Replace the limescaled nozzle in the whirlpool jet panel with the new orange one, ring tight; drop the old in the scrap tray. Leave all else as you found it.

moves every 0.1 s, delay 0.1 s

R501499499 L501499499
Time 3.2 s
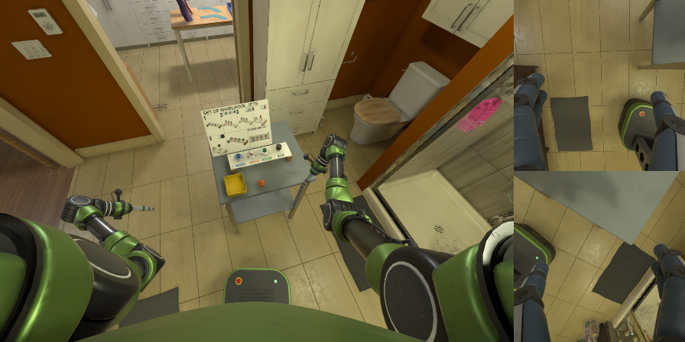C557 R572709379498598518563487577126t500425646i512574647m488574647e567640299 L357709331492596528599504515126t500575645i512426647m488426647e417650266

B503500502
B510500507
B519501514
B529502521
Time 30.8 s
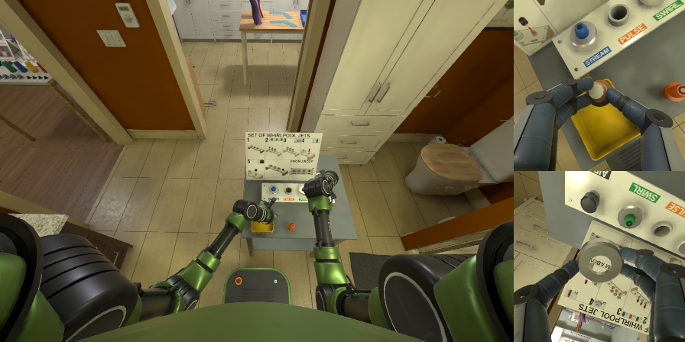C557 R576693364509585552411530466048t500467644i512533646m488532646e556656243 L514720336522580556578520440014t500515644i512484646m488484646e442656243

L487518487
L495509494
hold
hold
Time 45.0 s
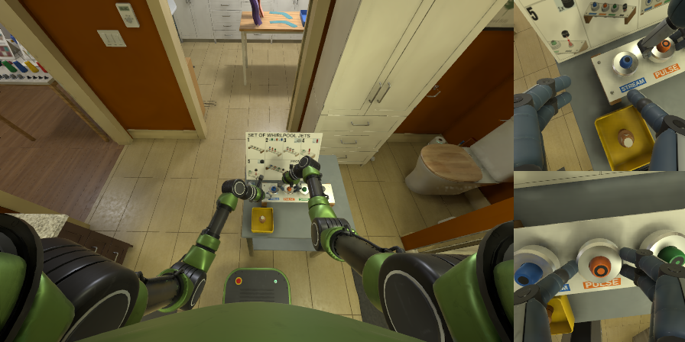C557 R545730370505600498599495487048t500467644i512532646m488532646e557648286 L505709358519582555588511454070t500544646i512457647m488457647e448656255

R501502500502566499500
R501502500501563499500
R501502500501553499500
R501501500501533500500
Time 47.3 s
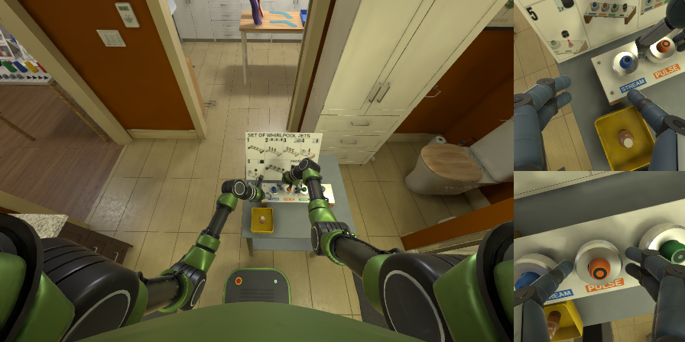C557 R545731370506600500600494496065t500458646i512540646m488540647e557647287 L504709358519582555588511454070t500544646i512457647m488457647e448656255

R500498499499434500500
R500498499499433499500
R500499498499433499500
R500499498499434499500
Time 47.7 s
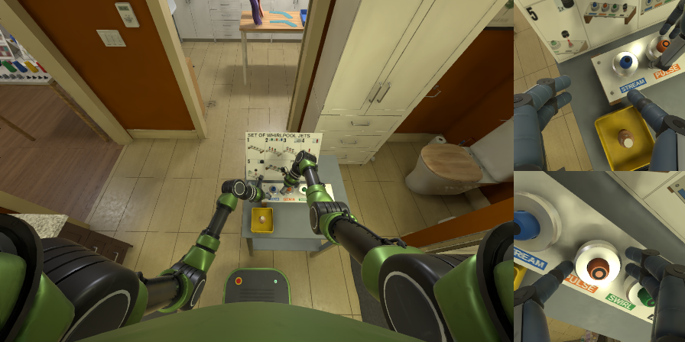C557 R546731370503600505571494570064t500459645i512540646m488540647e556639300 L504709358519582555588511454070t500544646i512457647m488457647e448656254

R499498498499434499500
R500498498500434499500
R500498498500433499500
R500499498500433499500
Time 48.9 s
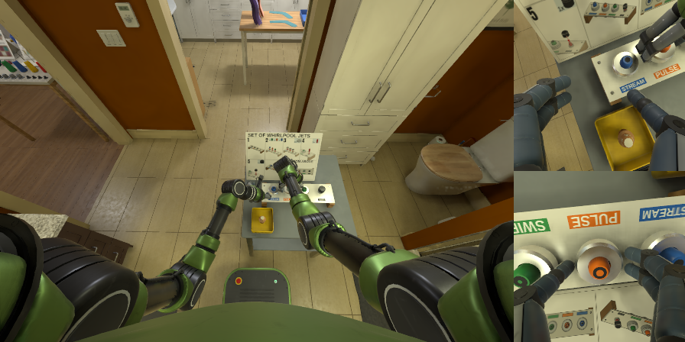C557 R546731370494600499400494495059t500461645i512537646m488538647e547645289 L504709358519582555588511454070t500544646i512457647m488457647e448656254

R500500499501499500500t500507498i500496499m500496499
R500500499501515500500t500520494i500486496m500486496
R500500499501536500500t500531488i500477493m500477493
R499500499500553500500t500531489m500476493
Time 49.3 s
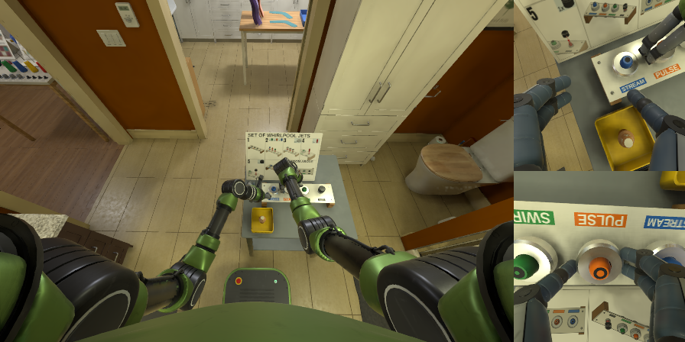C557 R546731370495600500401495492050t500466645i512533646m488533647e547646288 L504709358519582555588511454070t500544646i512457647m488457647e448656255

R499499499500560500500t500532488i500474493m500474492
R499499499500562500500
R499499500500562500500m500474493
R499499500499562501500
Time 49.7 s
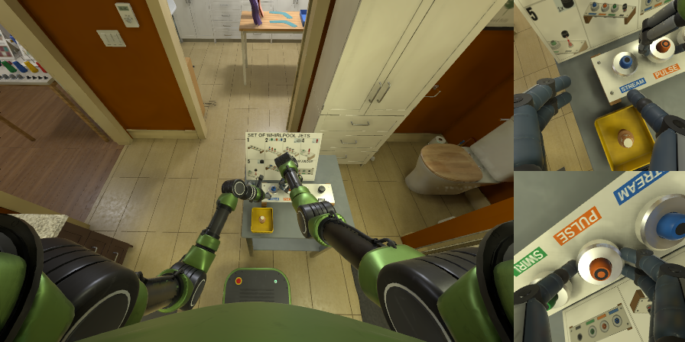C557 R546731370496600505423494563049t500467644i512532646m488533646e547638302 L504709358519582555588511454070t500544646i512457647m488457647e448656255

R500499500499562501500
R500499500500562501500
R500499500500562501500
R500499500500562501500
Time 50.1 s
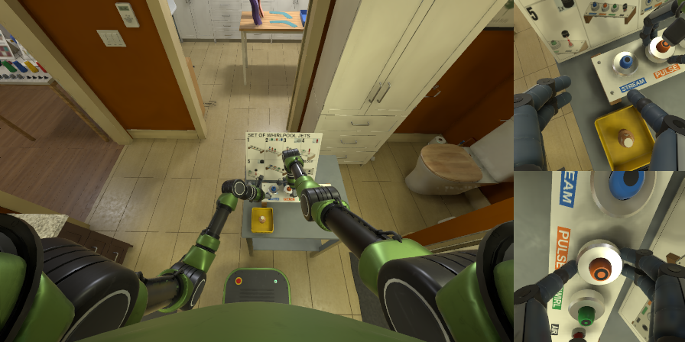C557 R546731370500600506487494599049t500466644i512532646m488532646e551633308 L504709358519582555588511454070t500544646i512457647m488457647e448656255

R500499500500562501500
R500499500500562501500
R500499500500562501500
R500499500501563501500
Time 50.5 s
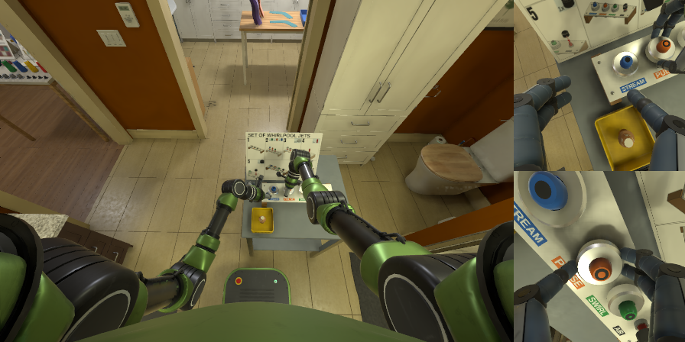C557 R545731369504600504558494581049t500466644i512532646m488532646e555638302 L505709358519582555588511454070t500544646i512457647m488457647e448656254

R501499500501563501500
R501499500501563501500
R501499500501562501500
R501499500501562501500
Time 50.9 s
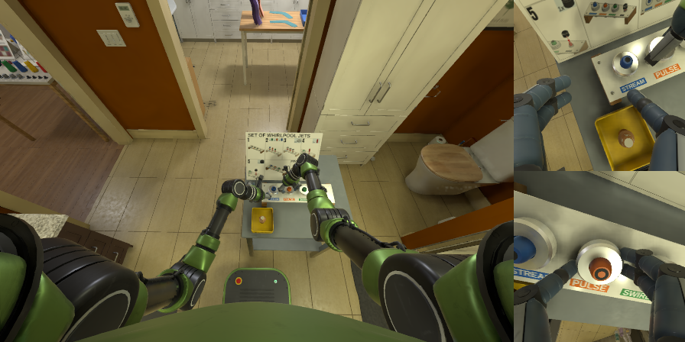C557 R545732369506600501598494518049t500466644i512532646m488532646e557646289 L505709358519582555588511454070t500544646i512457647m488457647e448656254

R501499500501561501500
R501498500501547501500
R501498500501527501500
hold
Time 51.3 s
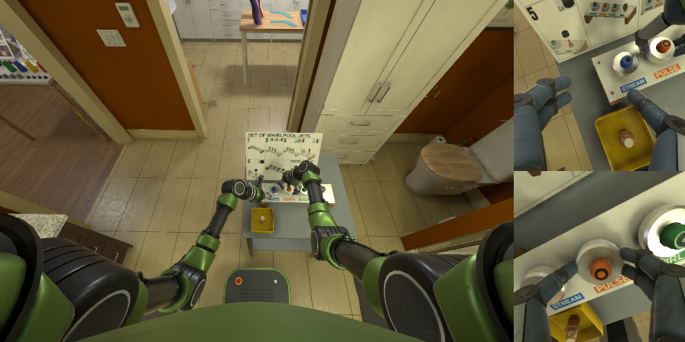C557 R545732370505600497591494458049t500466644i512532646m488532646e557650281 L505709358519582555588511454070t500544646i512457647m488457647e448656254

hold
hold
R501498499t500529491i500477494m500477494
Rt500514497i500489498m500489498
R501498499501499500500t500499500i500501500m500501500
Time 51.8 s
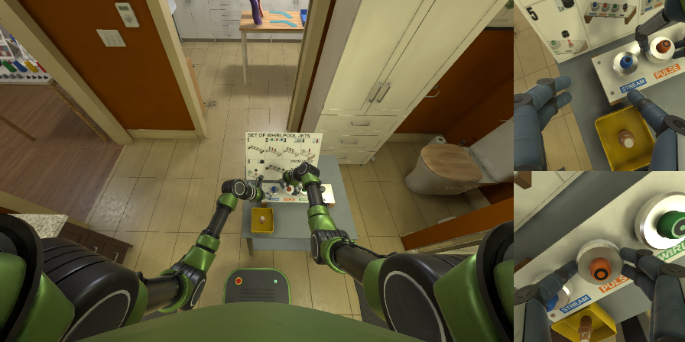C557 R545732370504600497587495450049t500466645i512532646m488532646e557650279 L505709358519582555588511454070t500544646i512457647m488457647e448656254

R501499499501496500500t500498500i500502500m500502500
R500499499500479500500t500498500i500503500m500503500
R500499499500459499500t500498500i500504500m500504500
R500499499500444499500t500496500i500506500m500506500
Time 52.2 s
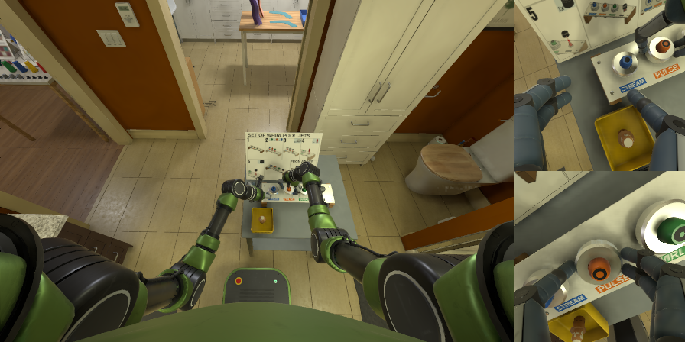C557 R545732370505600498593495463055t500462645i512534646m488535647e557650280 L504709358519582555588511454070t500544646i512457647m488457647e448656255

R500499499500440500500t500495500
R500499499499439500500m500503500
R500499499499439500500t500499500
R499498499499439500500
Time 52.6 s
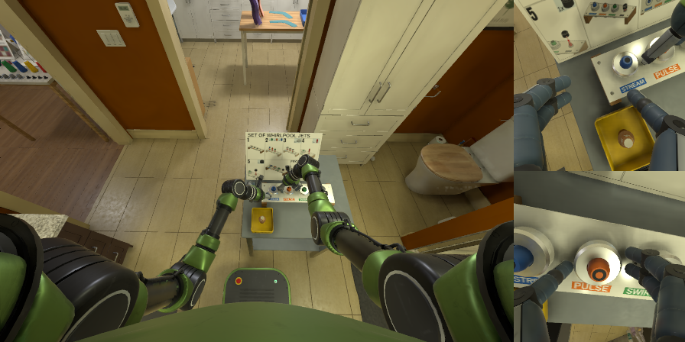C557 R546732370506600503593494535065t500458645i512539646m488540647e557645292 L504709358519582555588511454070t500544646i512457647m488457647e448656254

R499498498499439500500t500501501
R499498498499439500500
R499498498499439500500
R499498499500438499500
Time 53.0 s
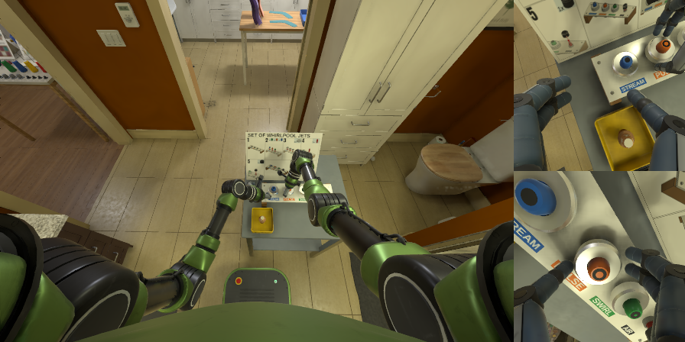C557 R546732370501600506535494593064t500459646i512540646m488540647e554635306 L504709358519582555588511454070t500544646i512457647m488457647e448656254

R500498498500438499500
R500498498500439499500
R500498498500439499500
R500499498500439499500
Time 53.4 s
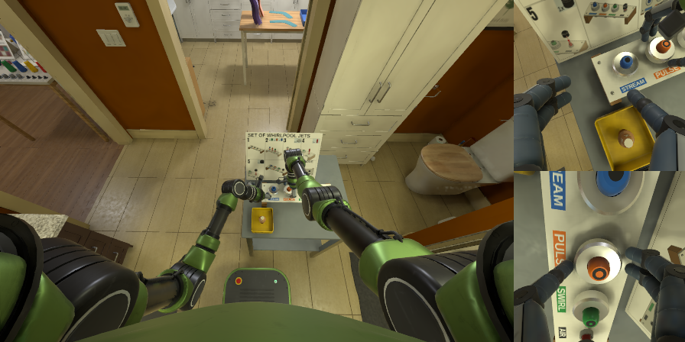C557 R546732370498600506470494595064t500459646i512540646m488540647e550633307 L504709357519582555588511454070t500544646i512457647m488457647e448656254

R499499498500439499500
R500499498500439499500
R500499499500439499500
R500499499500439499500
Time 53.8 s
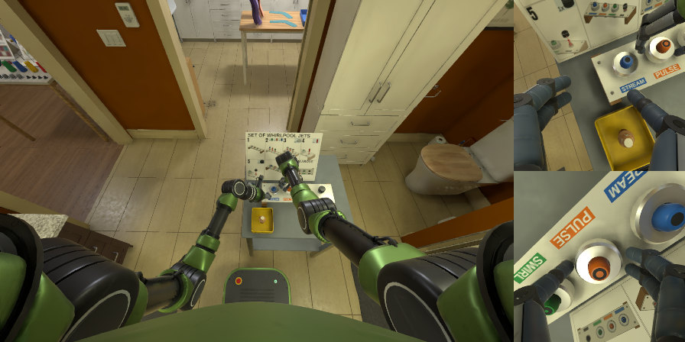C557 R546731370495600503413494549064t500459646i512540646m488540647e547639300 L505709358519582555588511454070t500544646i512457647m488457647e448656254

R500499499501442499500t500504500i500496500m500496500
R500499498501460499500t500512500i500488500m500488500
Rt500512500m500488500
Rt500503499i500498500m500498500
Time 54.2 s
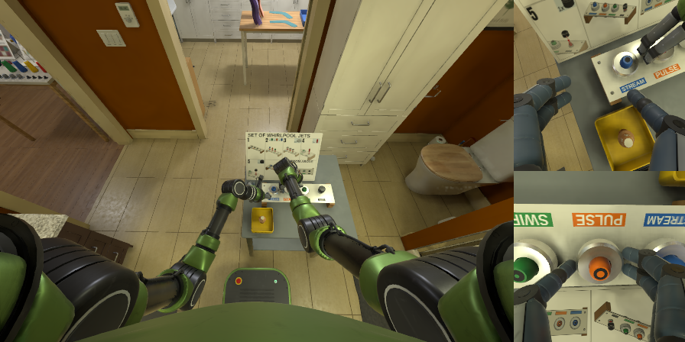C557 R546731370495600499401495489052t500465646i512534646m488534647e547646288 L504709358519582555588511454070t500544646i512457647m488457647e448656254

R500500499500503500500t500514496i500491498m500491498
R500500499500521500500t500526491i500481495m500482495
R500500499500541501500t500532488i500476493m500476493
R499500499500555500500
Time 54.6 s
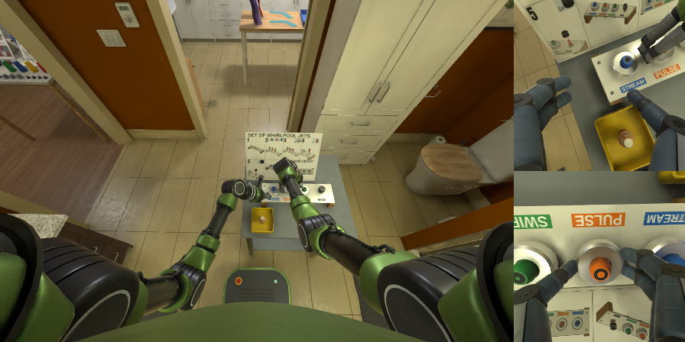C557 R546732370495600500400495501049t500467645i512533646m488533646e547646289 L504709358519582555588511454070t500544646i512457647m488457647e448656254

R499499499500560500500t500532489i500474493m500474493
R499499499500561500500
R499499499500562500500
R499499500499562501500
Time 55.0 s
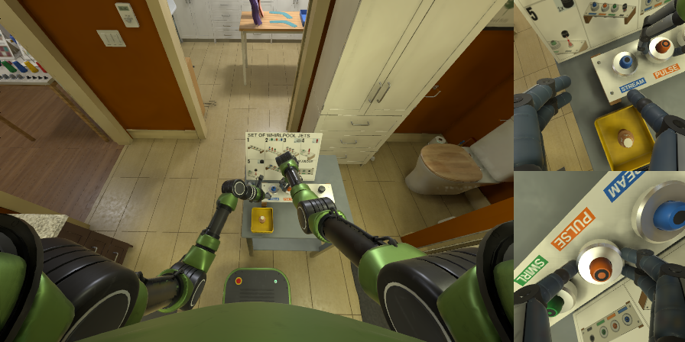C557 R546732370497600505432494573048t500467644i512533646m488532646e547637303 L504709358519582555588511454070t500544646i512457647m488457647e448656255

R499499500499562501500
R499499500500561501500
R500499500500561501500
R500499500500561501500
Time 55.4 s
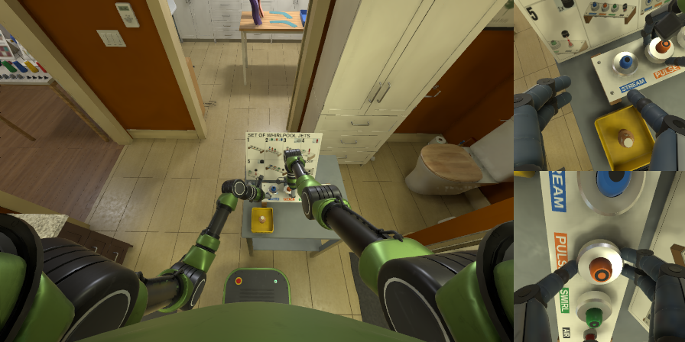C557 R545732369500600506500494600048t500467645i512533646m488532646e551633308 L504709358519582555588511454070t500544646i512457647m488457647e448656255

R500499501500562501500
R500499501500562501500
R500499501500562501500
R501499501501562501500
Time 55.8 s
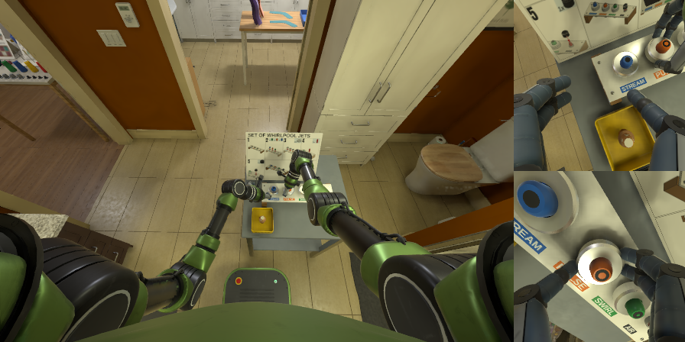C557 R545732369504600504568494573048t500467645i512533646m488532646e556638302 L505709358519582555588511454070t500544646i512457647m488457647e448656255

R501499501501561501500
R501499500501561501500
R501499500501560501500
R501499500501556501500
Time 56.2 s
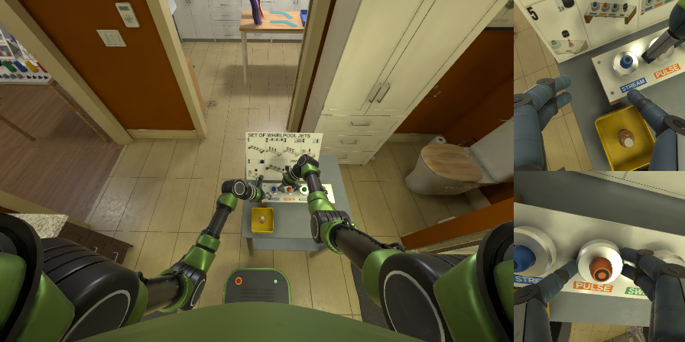C557 R545732370506600501598494517048t500467645i512533646m488532646e557644293 L505709358519582555588511454070t500544646i512457647m488457647e448656255

R501499500501549501500
R501499500501540500500
R501499499501531500500
R501499499501520500500
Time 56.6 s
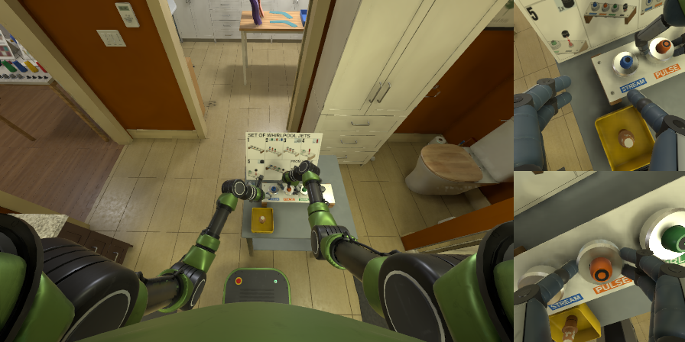C557 R545732370505600498593495462049t500467645i512533646m488533647e557649282 L505709358519582555588511454070t500544646i512457647m488457647e448656254

hold
hold
R499499496500503500500m500472492
hold
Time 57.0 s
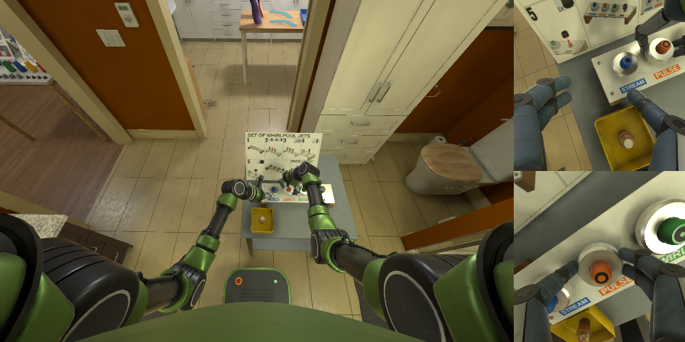C557 R545732370505600499588495452048t500467645i512531646m488533647e556650279 L504709357519582555588511454070t500544646i512457647m488457647e448656254

hold
Rt500524493i500483496m500479495
Rt500508499i500494499m500493499
R499500495499501500500t500499500i500501500m500501500
R499498496t500498500i500502500m500502500
R499487496t500498500i500503500m500503500
R501475496501501500500t500501500i500501500m500501500
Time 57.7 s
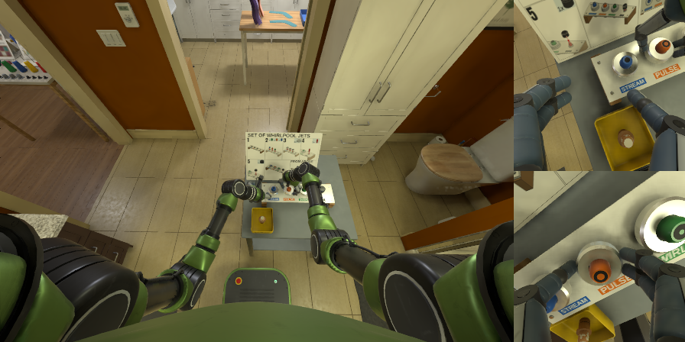C557 R545732370505600498587495452053t500464645i512533646m488535647e556650279 L504709357519582555588511454070t500544646i512457647m488457647e448656254

R507466490507502501500t500496500i500506500m500505500
R514465481513504502500t500496500m500504500
R520470473518505502500t500491500i500510500m500508500
R522475470520505502500t500497500i500504500m500503500
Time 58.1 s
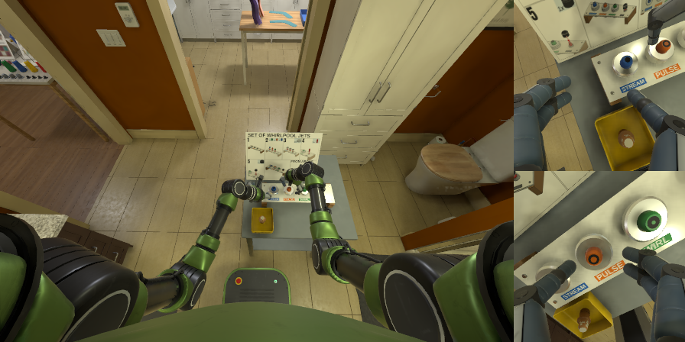C557 R548722367504600505586499450060t500461645i512537646m488539647e557653270 L504709358519582555588511454070t500544646i512457647m488457647e448656254

R522480470521505502500t500493501i500507500m500507500
R522482471521506502500t500496501i500504500m500504500
R522483471521506501500t500492500i500508500m500508500
R521484472521506501500
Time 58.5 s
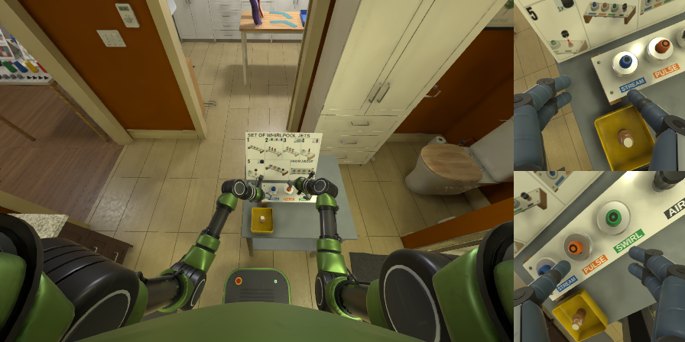C557 R555714358502596529583515446074t500454646i512545647m488545647e556656247 L504709358519582555588511454070t500544646i512457647m488457647e448656255

R519486475519505501500
R516489480515504501500
R510493487509503500500
hold
